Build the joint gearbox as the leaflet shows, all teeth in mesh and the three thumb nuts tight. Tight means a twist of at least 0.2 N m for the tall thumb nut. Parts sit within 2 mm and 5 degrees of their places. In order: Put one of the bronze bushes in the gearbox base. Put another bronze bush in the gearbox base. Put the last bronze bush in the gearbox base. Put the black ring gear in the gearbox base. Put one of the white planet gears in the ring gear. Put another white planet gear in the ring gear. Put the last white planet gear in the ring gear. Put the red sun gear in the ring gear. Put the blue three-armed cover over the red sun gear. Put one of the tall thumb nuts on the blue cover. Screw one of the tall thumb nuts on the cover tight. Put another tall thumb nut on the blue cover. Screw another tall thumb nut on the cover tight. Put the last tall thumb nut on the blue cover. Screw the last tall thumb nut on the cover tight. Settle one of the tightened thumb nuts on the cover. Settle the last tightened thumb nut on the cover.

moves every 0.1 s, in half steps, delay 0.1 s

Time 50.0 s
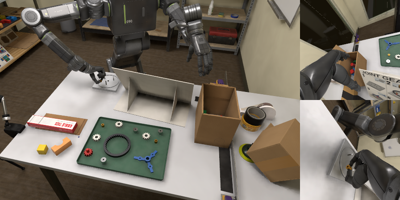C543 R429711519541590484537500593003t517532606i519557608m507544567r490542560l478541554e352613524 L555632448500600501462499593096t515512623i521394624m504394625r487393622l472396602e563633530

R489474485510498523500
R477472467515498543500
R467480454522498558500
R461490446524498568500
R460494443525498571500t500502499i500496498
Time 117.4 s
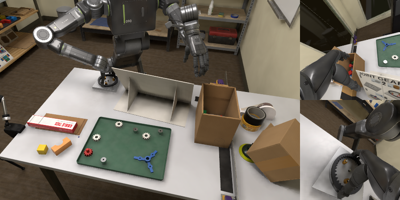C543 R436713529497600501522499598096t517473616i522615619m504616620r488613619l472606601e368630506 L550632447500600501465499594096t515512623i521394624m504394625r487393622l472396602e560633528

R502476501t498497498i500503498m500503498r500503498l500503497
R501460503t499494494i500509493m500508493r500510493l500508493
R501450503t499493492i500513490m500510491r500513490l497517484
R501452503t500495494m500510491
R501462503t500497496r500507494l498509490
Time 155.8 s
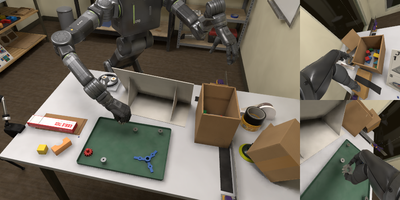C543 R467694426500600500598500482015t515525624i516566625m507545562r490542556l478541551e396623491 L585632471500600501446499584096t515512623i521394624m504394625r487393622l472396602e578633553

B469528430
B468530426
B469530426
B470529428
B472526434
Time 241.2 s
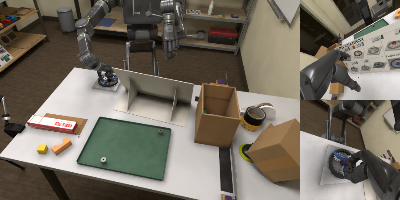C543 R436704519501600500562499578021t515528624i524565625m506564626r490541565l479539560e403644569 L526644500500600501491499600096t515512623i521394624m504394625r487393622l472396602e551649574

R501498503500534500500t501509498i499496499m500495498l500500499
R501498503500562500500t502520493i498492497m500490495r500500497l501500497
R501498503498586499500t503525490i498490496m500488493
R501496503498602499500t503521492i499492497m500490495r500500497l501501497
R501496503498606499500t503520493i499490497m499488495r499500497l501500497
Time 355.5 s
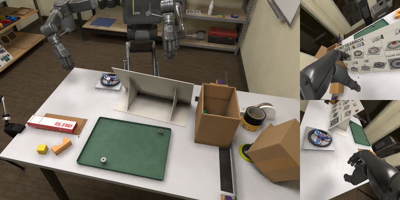C543 R383682520500600499570499428036t515521624i521572625m504572625r487573622l473575609e360631611 L526643500500600501491499600096t515512623i521394624m504394625r487393622l472396602e552650574

B518490535
B524487545
B530484556
B534481564
B537480571
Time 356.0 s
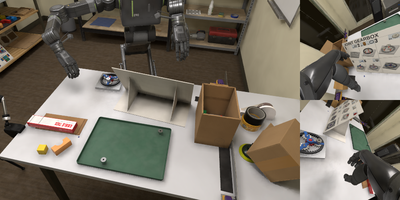C543 R400682492500600499580499440036t515521624i521572625m504572625r487573622l473575609e363631575 L544643495500600501475499597096t515512623i521394624m504394625r487393622l472396602e559649571

B540478576
B542478579
B543477581
B543478581
B543478579
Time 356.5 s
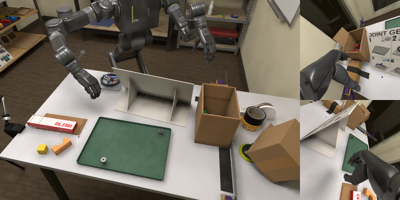C543 R441682450501600499593499464036t515521624i521572625m504572625r487573622l473575609e383631519 L578644493500600501449499586096t515512623i521394624m504394625r487393622l472396602e572650571

B540479575
B537480569
B532482562
B527485552
B522488542
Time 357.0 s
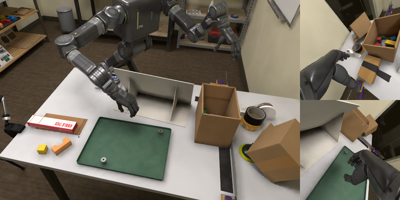C543 R486683423501600500599499489036t515521624i521572625m504572625r487573622l473575609e411630477 L609644499499600501429499571096t515512623i521394624m504394625r487393622l472396602e582650573

B516491531
B510494519
hold
hold
hold
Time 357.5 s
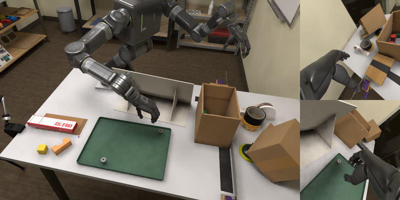C543 R502682417501600500600499497036t515521624i521572625m504572625r487573622l473575609e419630468 L618644503499600500424499565096t515512623i521394624m504394625r487393622l472396602e585650574

hold
hold
hold
hold
hold
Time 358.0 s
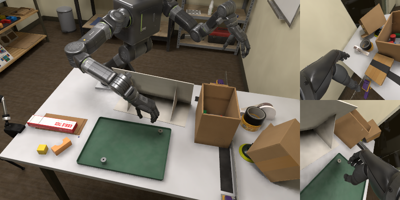C543 R502683417501600500600499497036t515521624i521572625m504572625r487573622l473575609e420631468 L618644503499600501424499565096t515512623i521394624m504394625r487393622l472396602e585649574

R502498505
R515504506
R533514509
R558524512
R575536517
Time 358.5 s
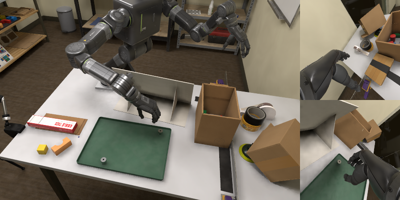C543 R505684418501600500600499497036t515521624i521572625m504572625r487573622l473575609e423633466 L618644503499600500424499565096t515512623i521394624m504394625r487393622l472396602e585650574

R576560520
R564578517499500502500
R538580513
R517564507
R501544503
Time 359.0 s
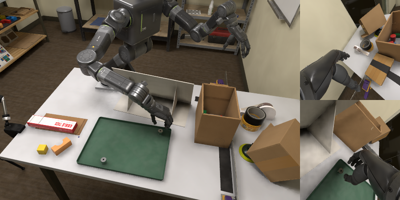C543 R520700421500600500600500497036t515521624i521572625m504572625r487573622l473575609e434641464 L618644503499600500424499565096t515512623i521394624m504394625r487393622l472396602e585650574

R499526502
R500514504
R501506503
hold
R499498502
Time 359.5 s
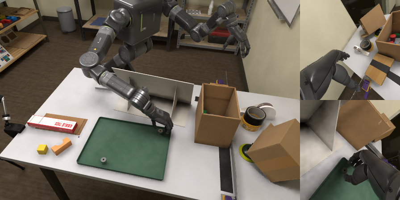C543 R520706421500600500600500497036t515521624i521572625m504572625r487573622l473575609e434643465 L618644503499600500424499565096t515512623i521394624m504394625r487393622l472396602e584650574

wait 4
R499496502
R497496501
hold
hold
hold
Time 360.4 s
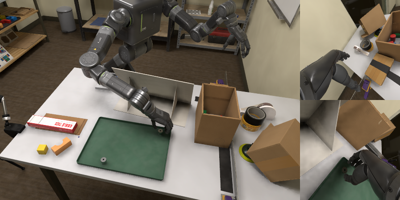C543 R519706421500600500600500497036t515521624i521572625m504572625r487573622l473575609e434643465 L618644503499600500424499565096t515512623i521394624m504394625r487393622l472396602e584650574

hold
Rt500497501i500505501m500502500r500499499
Rt500487502i501516502m500511502r501487493l501494499
Rt500476501i502523501m501522502r502471475l504477490
Rt500473498i502526498m502528500r502470456l506467472
Rt500480497m502522498r502485460l505473459
Rr501496476l502490464
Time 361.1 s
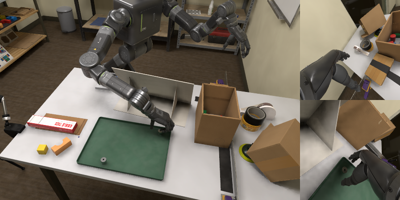C543 R519706421500600500600500497091t515494625i523601626m505599627r490540584l478543588e434643465 L618644503499600500424499565096t515512623i521394624m504394625r487393622l472396602e584650574

Rr500500492l500499481
Ri500501500l500501494
Rr500501496l500500498
Rt500508501i500493501m500496500
R500498504t500514501i500488501m500490500
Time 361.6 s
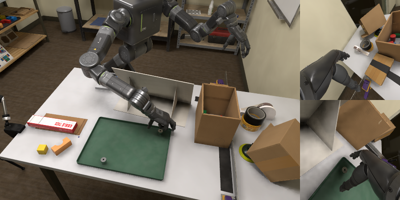C543 R519706421500600500600500497096t515488623i524605624m506606625r490540568l479539560e434643465 L618644503499600500424499565096t515512623i521394624m504394625r487393622l472396602e584650574

R500500504t500515501i500489500m500488500
R500502504t500513500i500493498m500488500
R501504503t500513500i500492499m500488500
R499506502t500513500i500488500m500488500
R499510502t500513500i500487500m500488500
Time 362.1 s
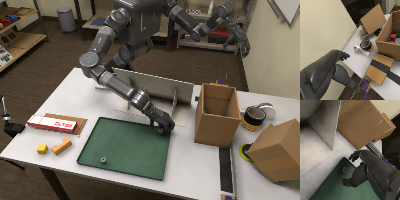C543 R520707421500600500600500497061t515511624i523587625m506587625r490540566l478539560e434644465 L618644503499600500424499565096t515512623i521394624m504394625r487393622l472396602e584650574

R499512504i500488500m500488500
R500514504498500499500t501503500i500498500m500498500r500500499
R499516502t500497500i501500500m500499500
R499516502t500501500i500497500m500496500
R499512502t501512498i499492499m500492498r500500499l501501499
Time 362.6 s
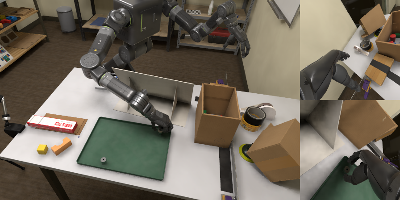C543 R519711421500600499600500497043t515519624i524576625m506577625r490540566l478539560e435645465 L618644503499600500424499565096t515512623i521394624m504394625r487393622l472396602e584650574

R500508504t500499500i500500501m500499500
R501504503t500501500i501500500m500499500r500500501l501500500
R501502503t499496501i501500500m500500501r500500501l500500501
R499500502
hold
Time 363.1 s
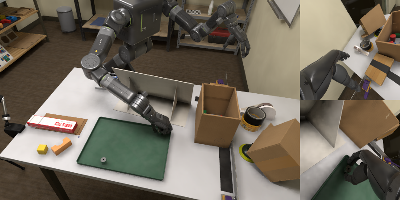C543 R520713421500600499600500497035t515522624i524572625m506572625r490540566l479539560e435646465 L618644503499600500424499565096t515512623i521394624m504394625r487393622l472396602e584650574

hold
hold
Rt500502500m500499500
Rt500506500i500494500m500495500
Ri500490500
Rt500505500i500496500m500495500
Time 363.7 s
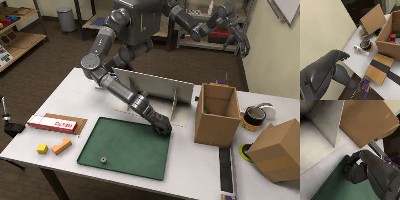C543 R519713421500600499600500497026t515526625i524566625m506568625r490540566l479539560e435646465 L618644503499600500424499565096t515512623i521394624m504394625r487393622l472396602e584650574

R499496504t500505500i499495500m500495500
Rt500505500m500495500
Rt501508498i499496499m500497499r500500499l500500499
Rt502518494i499491497m500493497r500500497l500500497
Rt502522492i499489496m500492496
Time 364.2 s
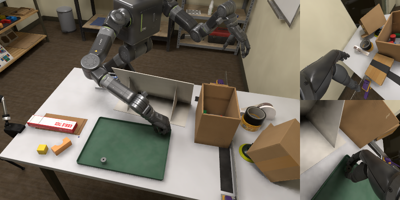C543 R519713422500600499600500497017t515531624i524564625m506563625r490540565l479539559e435646465 L618644503499600500424499565096t515512623i521394624m504394625r487393622l472396602e584650574

Rt502517494i499490497m500493497r500500497l501500497
Rt501516495i498489497m500492497r500500497
R501486503t501514496i498490497r500500497l501501498
R499466502501498498500t501514496m499493497r500500497l500501498e498482495
R499432502501494498500t501513496i498491497r500500497l500500498
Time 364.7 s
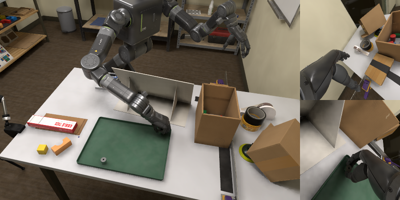C543 R519711422500600499600500497016t515531624i524563625m506562625r490540560l479540555e434645465 L618644503499600500424499565096t515512623i521394624m504394625r487393622l472396602e584649574

R497400503500488500500t501512497i498492498m500495498l500500498
R483394515500474500500t501511497i498493498m500496499r500501498l500501498
R460412536502452501500l500501498
R439442551502436501500t501510497i499493498r499501499
R433472555502432501500r499501499l500501499
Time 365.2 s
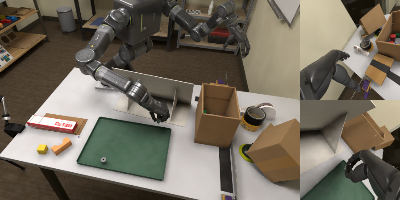C543 R513691427501600499597500525017t515531624i524563625m506562625r490541557l478541552e429637465 L618644503499600500424499565096t515512623i521394624m504394625r487393622l472396602e584649574

R447490546500446500500t501509497i499494498m500497498
R472498526t501509498m500497499r500501499
R491498511502490501500r500502499
Rt501513497i499492498m500496499
Rt501513496m500495498
